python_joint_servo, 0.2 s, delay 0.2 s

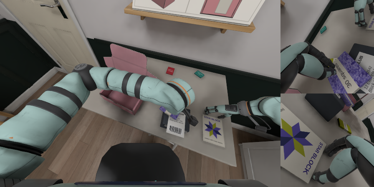R joints -16 75 11 112 126 -70 -47, 341 -403 772, 0 0 -100, 39 92 0, 50, tips 12 8 104, 18 70 105, 4 71 105. L joints 90 13 -69 112 78 -108 107, 360 -160 893, 0 0 -100, -77 64 0, 0, tips 13 -32 105, 17 -42 105, 3 -42 106. Torso joints 176. Base. Head 0 47. Camera 179 -3 1276, 51 0 -86, 0 -100 0
right.servo_j([-0.285, 1.309, 0.190, 1.946, 2.196, -1.221, -0.824])
right.gripper.move(0.050)
right.move_thumb(0.012, 0.008, 0.104)
right.move_index(0.018, 0.070, 0.105)
right.move_middle(0.004, 0.071, 0.105)
left.servo_j([1.565, 0.219, -1.203, 1.961, 1.356, -1.887, 1.874])
left.gripper.move(0.000)
left.move_thumb(0.013, -0.032, 0.105)
left.move_index(0.017, -0.042, 0.105)
left.move_middle(0.003, -0.042, 0.106)
torso.move(0.176)
base.move(0.000, 0.000, 0.000)
head.move(0.002, 0.821)

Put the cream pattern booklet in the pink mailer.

right.servo_j([-0.229, 1.311, 0.158, 1.893, 2.226, -1.251, -0.853])
right.move_thumb(0.013, 0.008, 0.104)
left.servo_j([1.565, 0.221, -1.203, 1.965, 1.357, -1.888, 1.876])
left.move_thumb(0.014, -0.040, 0.102)
left.move_index(0.017, -0.038, 0.103)
left.move_middle(0.003, -0.040, 0.104)
base.move(-0.005, 0.011, -0.012)
head.move(0.005, 0.821)
